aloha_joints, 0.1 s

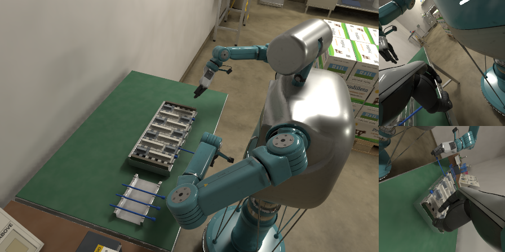R joints 37 72 -35 119 94 -55 -66, 441 -268 124, 42 0 -91, 0 100 0, 11, tips 16 29 124, 15 65 126, 6 44 74. L joints 69 40 -96 133 54 -51 5, 271 32 32, 1 0 -100, 0 100 0, 15, tips 17 -26 107, 17 -68 108, 6 -44 74. Torso joints 315. Base. Camera 208 812 911, 17 -72 -67, -95 -30 8
[1.203, 0.706, -1.672, 2.318, 0.950, -0.886, 0.092, 0.16, 0.017, -0.026, 0.107, 0.017, -0.068, 0.108, 0.006, -0.044, 0.074, 0.649, 1.263, -0.611, 2.078, 1.647, -0.952, -1.154, 0.11, 0.016, 0.029, 0.124, 0.015, 0.065, 0.126, 0.006, 0.044, 0.074, 0.315, 0.000, 0.000, 0.000]

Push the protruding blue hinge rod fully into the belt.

[1.207, 0.684, -1.664, 2.280, 0.977, -0.873, 0.082, 0.13, 0.017, -0.028, 0.107, 0.017, -0.066, 0.108, 0.006, -0.044, 0.073, 0.649, 1.263, -0.612, 2.078, 1.647, -0.952, -1.154, 0.11, 0.015, 0.028, 0.124, 0.015, 0.065, 0.125, 0.006, 0.044, 0.073, 0.315, 0.000, 0.000, 0.000]
